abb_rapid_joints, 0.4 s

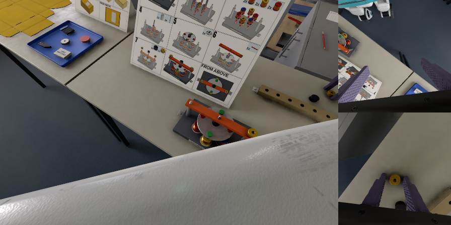R joints 70 75 -89 35 103 -75 -116, 349 -743 15, 0 0 -100, -96 26 0, 42. L joints 143 31 -102 77 -48 116 -129, 398 189 483, 0 0 -100, 0 100 0, 128. Torso joints 407. Base. Head -14 60. Camera 135 -16 509, 49 -12 -87, -24 -97 0
T_ROB_R: MoveAbsJ [69.7,74.7,-89.0,34.8,102.6,-75.2,-116.4], vmax, fine, tool0;
T_ROB_R: g_MoveTo 42.4;
T_ROB_L: MoveAbsJ [143.4,31.1,-102.0,76.7,-47.9,115.5,-129.4], vmax, fine, tool0;
T_ROB_L: g_MoveTo 128.0;
Set_torso [407.0];
Set_base [0.0,0.0,0.0];
Set_head [-13.6,60.0];

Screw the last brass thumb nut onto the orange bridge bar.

T_ROB_R: MoveAbsJ [69.8,74.8,-89.0,34.8,102.5,-75.2,-116.3], vmax, fine, tool0;
T_ROB_R: g_MoveTo 2.4;
